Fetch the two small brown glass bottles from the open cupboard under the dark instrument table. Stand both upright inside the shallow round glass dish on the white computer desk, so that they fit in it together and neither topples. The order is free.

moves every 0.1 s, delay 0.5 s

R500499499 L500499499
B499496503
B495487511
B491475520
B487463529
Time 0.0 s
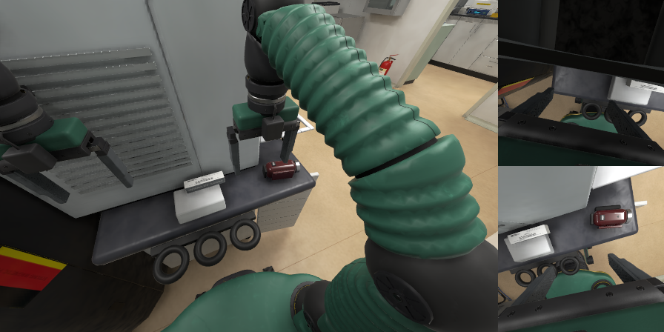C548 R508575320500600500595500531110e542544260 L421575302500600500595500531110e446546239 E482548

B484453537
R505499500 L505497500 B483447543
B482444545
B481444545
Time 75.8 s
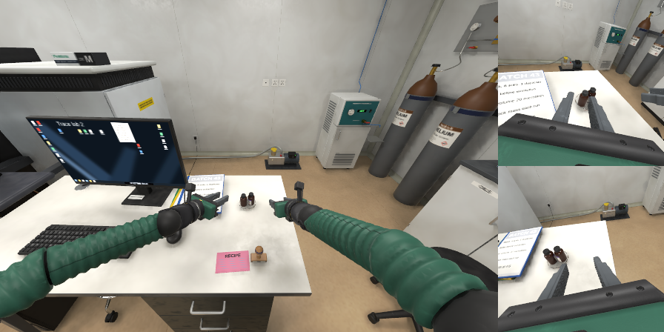C535 R531631377484559579598500520053e555551256 L473625378543542580588500453032e396579264 E500534

hold
hold
hold
hold
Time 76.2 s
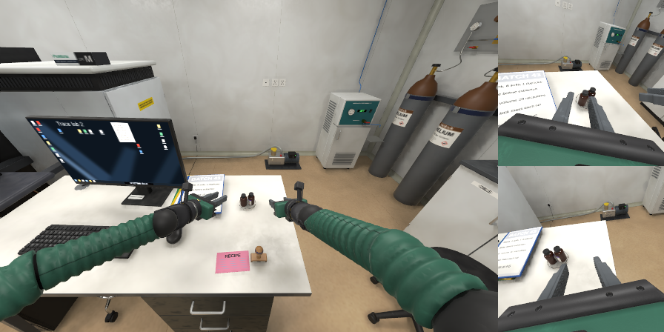C535 R531631377484559579598500520053e555551256 L472624377543542580588500452032e396577262 E500534

hold
hold
hold
hold
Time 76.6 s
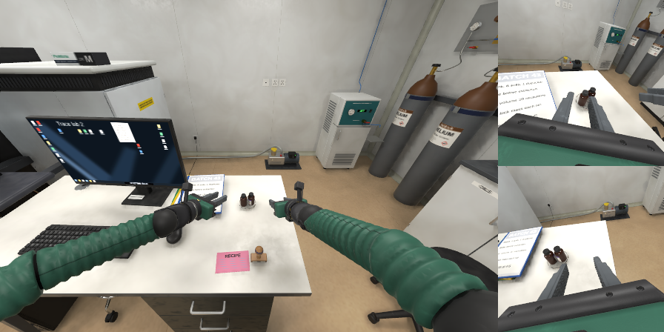C535 R531631377484559579598500520053e555551256 L472624377543542580588500452032e396577262 E500534

hold
hold
hold
hold
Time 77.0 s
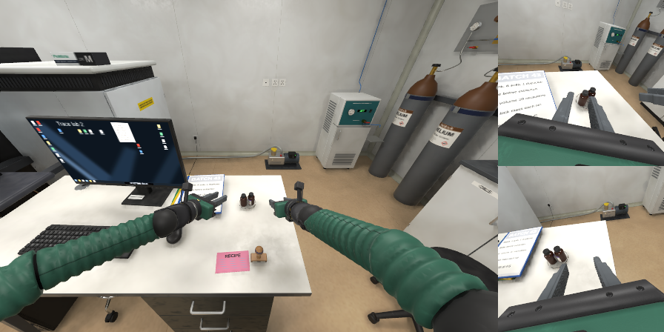C535 R531631377484559579598500520053e555551256 L472624377543542580588500452032e396577262 E500534

done
